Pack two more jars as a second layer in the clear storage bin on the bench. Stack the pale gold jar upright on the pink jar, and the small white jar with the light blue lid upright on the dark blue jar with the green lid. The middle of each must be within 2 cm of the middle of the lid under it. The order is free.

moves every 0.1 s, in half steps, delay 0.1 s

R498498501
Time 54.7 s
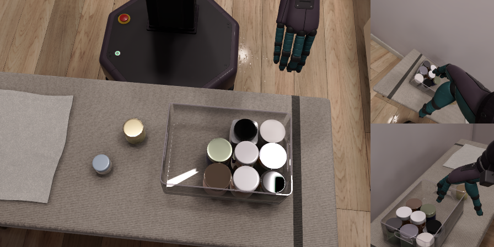C566 R561666370500600500491500400096t515488623i521606624m504606625r487607622l472604602e502555426

hold
Ri501500500r500489501l500498501
Ri502500500m501500500r500458494l502476507
Ri502500500m502500500r502437467l506446496
Rm502500500r503450448l507439468
Rl505462455
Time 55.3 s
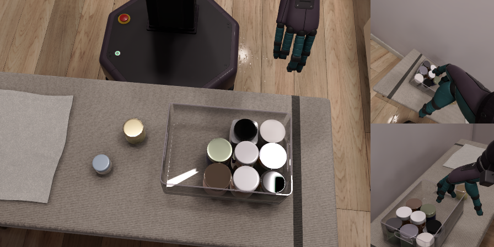C566 R561666370500600500491500400096t515488623i523605624m505606625r488562613l474576609e502555426

Rl501489465
Rl500500486
Rm500499500r500501495l501500495
R496500501t500501500l501501497
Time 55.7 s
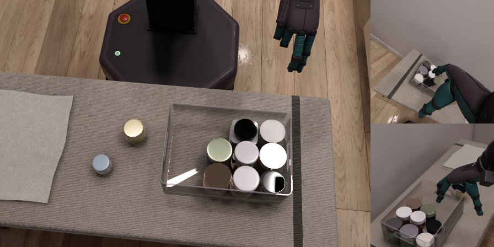C566 R561666370500600500491500400096t515488623i523606624m506606625r490540571l478538563e502555426

R492502499i500499500l500501497
R482502496500502500500r500500499l500501499
R471502495t500501501i501499501m500499500
R460504493500504500500t501501501
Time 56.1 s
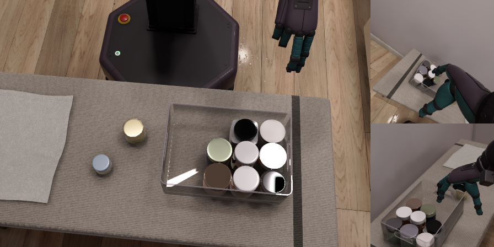C566 R560666370500600500490500400096t515489623i523604624m506606625r490541566l479539560e501554426

R450506490t500501501m500498500
R440508487500504500500m500499500
R431508485499504498500t499501500i500499500m500499500
R422510484500506500500m500499500
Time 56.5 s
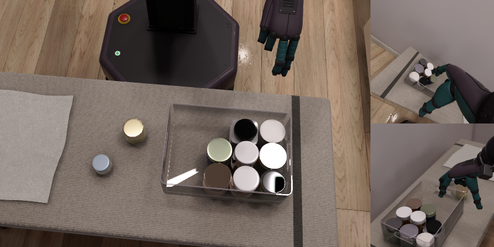C566 R552667368500600500489500401096t515489623i524604625m506604625r490541566l479539560e498553428

R416512481500508500500t500502501i500499501
R412514479500508500500m500499500
R405516477500508500500i500499500m500499500
R400518478500508500500m500499500
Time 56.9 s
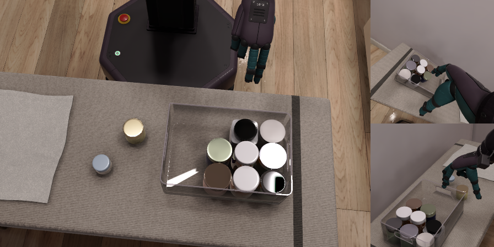C566 R538669364500600500484500401096t515492624i524603625m506603625r490541566l479539560e495552431

R398522477500508500500i500499500m500499500
R396522476498508501500t500501500m500499500
R395524477498508501500i500499500m500499500
R393526478500508500500t500503501i500497501m500498501l500500499
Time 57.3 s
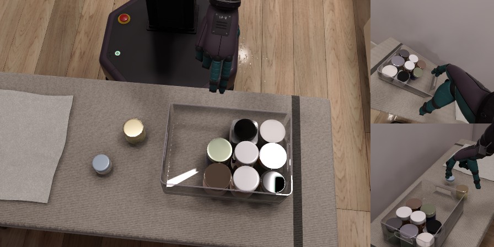C566 R521673360500600500480500402095t515492624i524601625m506602625r490541566l479539560e492552432

R395528477500508500500t500501500i500499500m500499500
R398530477500508500500t500503501i500498501m500498500
R399532476498508501500t500508502i500496501m500496500r500500498l500500499
R403534478498508501500t500503500i500498500m500498500r500500499l501500500
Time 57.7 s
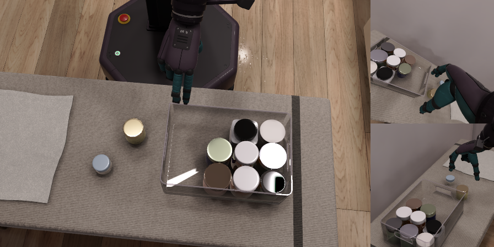C566 R503678356500600501475501403090t515495625i524600626m506600625r490540566l479539559e490553429

R410536480500508500500t500510501i499495500m500495500r500500498l500500499
R418536482500508500500t500498500i500501500m500498500r500500501l500500501
R427536483t500509501i500495501m500493500r500500499l500500499
R436538485497506500500t500494498i500502499m500502500r500500501l500500501
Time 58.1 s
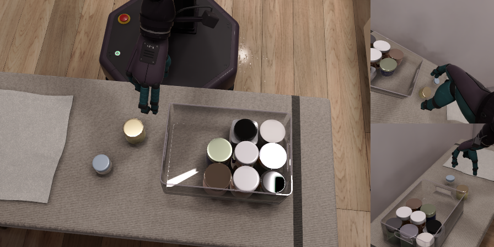C566 R487684352500600501471501404078t515502626i523595626m506596625r490540565l479539559e487555420

R446538488t500493498i500504499
R456536491499504498500t500493499i500504499m500502500
R466532491500504500500t500498499m500500499
R476526495t500503500i500499500m500498500
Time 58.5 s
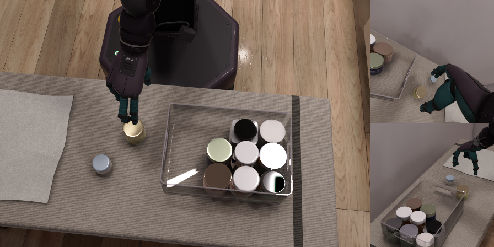C566 R477691349500600500468500405086t515497625i524598626m506597626r490540566l479539559e479559411

R485520496t500511501i500495501m500495500r500500498l500500498
R490512500t500499500i500499500m500501501r500500501l501500500
Rm500502500r500500501l500500501
hold
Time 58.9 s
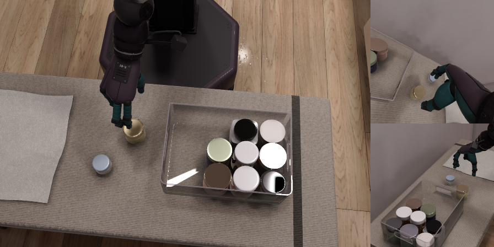C566 R473695348500600500467500406076t515503625i524595626m506593626r490540565l479539558e475562407

hold
hold
hold
R500498503
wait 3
R498502501500502500500
R498506501500504500500i500501500
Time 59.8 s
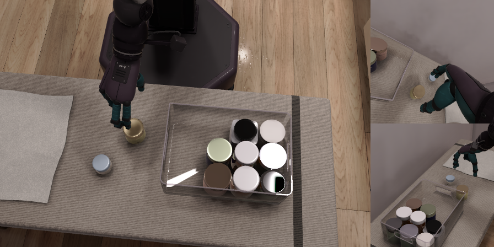C566 R473696348500600500467500406084t515497625i524596626m506596625r490540566l478539560e475562406

R496514498500508500500t500505501i500498500m500497500r500500499l501500499
R493520498500510500500t500499500i500501500m501500500r499500500l501500500
R489528496500512500500t500506500i500498500m500497500r500500499l500500499
R488534494498514501500t500497499i500501500m500501500r500500501l500500501
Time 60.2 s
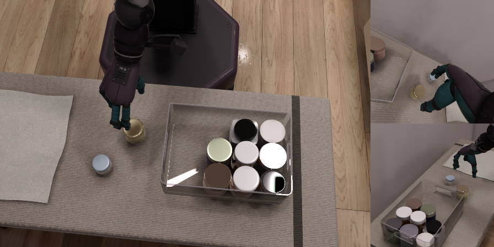C566 R473698348500600500463501407081t515499625i524596626m506595625r490540566l479539559e475563404

R486542495498516501500t500503500i500497500m500497500r500500499l500500499
R486546495500518500500t500497500i500500499m500502500r500500501l501500500
R488550497500518500500
R490552497500516500500i500501500m500502500l500500501
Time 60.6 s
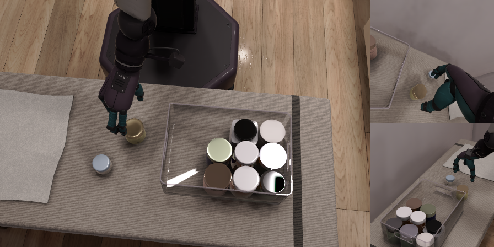C566 R471705347500600500455500411079t515500625i524594626m506594625r490540566l479539559e473568396

R494554499500514500500
R497554500500512500500
R500552500498510501500r500500499
R501552502t500499500
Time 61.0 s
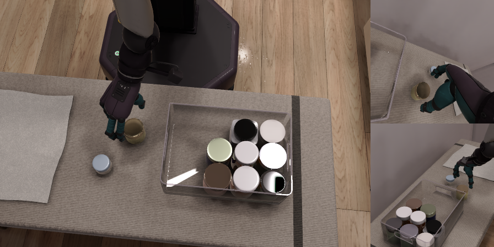C566 R469714346500600500447500415083t515498625i524595625m506596625r490540567l479539560e472576387

R500548500500504500500t500505501i500497501m500497500l500500499
R500544500t500501500i500499500m500499500
R500536500t500508501i500496500m500495500r500500499
R501530502t500499499i500501499m500501500r500500501l501500500
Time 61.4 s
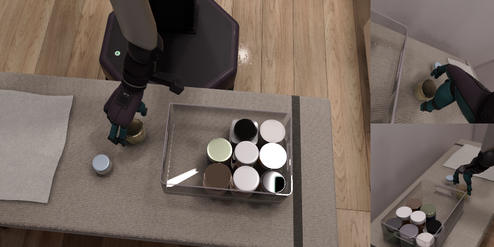C566 R470723346500600501444500417078t515500625i524593626m506594625r490540566l478539559e471585380

R500522503t500504500i500499500m500497500r500500499
R498516501t500496499i500502500m500502500r500500501
hold
hold
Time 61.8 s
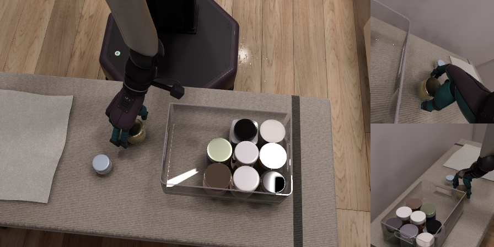C566 R470728346500600501444501417075t515502625i524593626m506592625r490540566l479539559e470589377

hold
Rt500505500i500495500m500494500
Rt500511500i500489500m500488500
Rt500511500i500489500m500488500
Rt500510500i500489500m500488500
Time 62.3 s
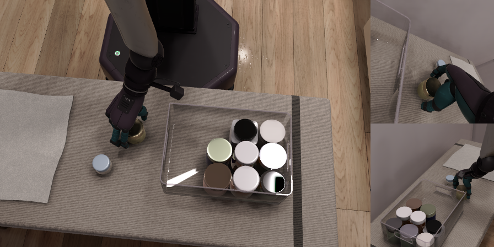C566 R469728346500600501444500417069t515504625i524589626m506588625r490540566l479539559e469590377

Rt500510500i500490500m500495500
Rt500508500i500495500m500495500
Rt500498500i500499500m500499500
Rt500505499i500496499m500495499r500500498l500500499
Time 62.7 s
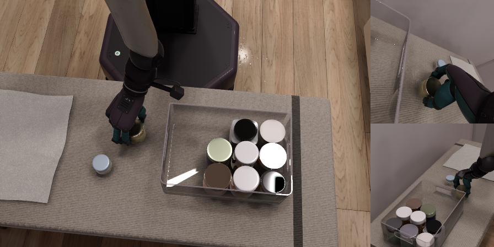C566 R469728346500600501444500417051t515513625i524578626m506578626r490540566l479539559e469590377

Rt501514498i499492499m500492498r500500497l500500497
Rt501520496i499491498m500491497
Rt501519497r500500497l501500497
Rt501521496i499488498m500488497r500500497
Rr500500497l501501498
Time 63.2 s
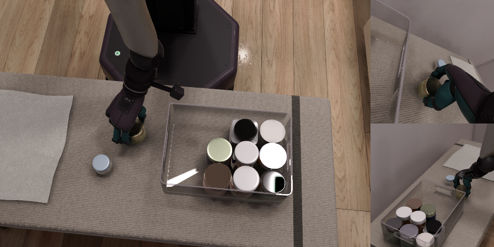C566 R469728346500600501444500417047t516515624i524577625m506576625r490540562l479539556e469590377

Rr500500497l500500498
Rm500489498l500500498
Rr500501497l500500498
hold
R500496503
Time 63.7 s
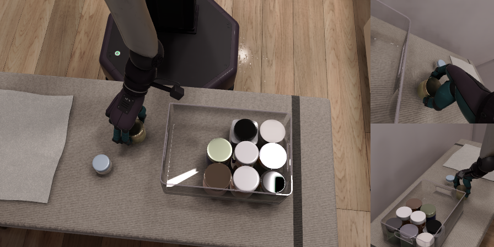C566 R469728346500600501444500417047t516514624i524576625m506576625r491540558l479540553e469590377

R501492502r499501499l500501499
R501486502
R500480500e497484512
R500474500r500501499l500501499
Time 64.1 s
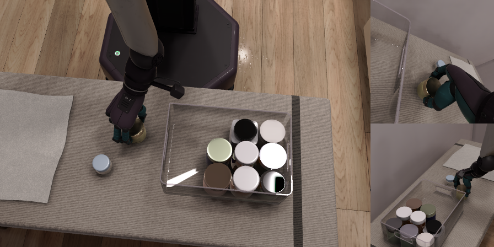C566 R470727346500600501444500417047t516514624i524576625m506576626r490541557l479541552e470589377

R500468500
R503462500
R504454499500502500500
R506450498499504498500
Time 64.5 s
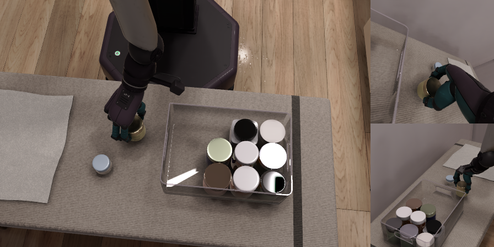C566 R470721346500600501444500417047t516514624i524576625m506576626r490542556l478542551e470584380

R506446495500508500500
R508442494500510500500
R513440490500512500500
R519438488500512500500
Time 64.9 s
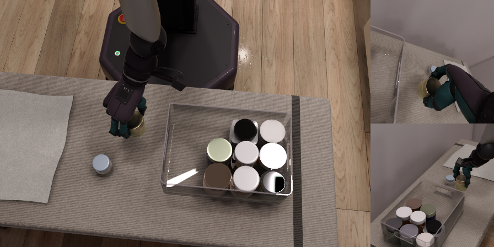C566 R471712345500600500440500420047t516514624i524576625m506576626r490542556l478542551e475576387

R525438486500514500500
R531438481500516500500
R536440478500518500500
R542446473500520500500e526480528
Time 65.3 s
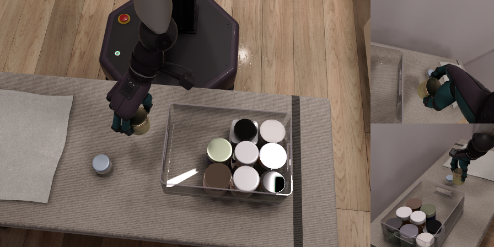C566 R476702342500600500433500426047t516514624i524576625m506576626r490542556l478542551e484568394

R549450468500522500500e516488518
R555460466500522500500
R561468464500522500500
R563476465500522500500
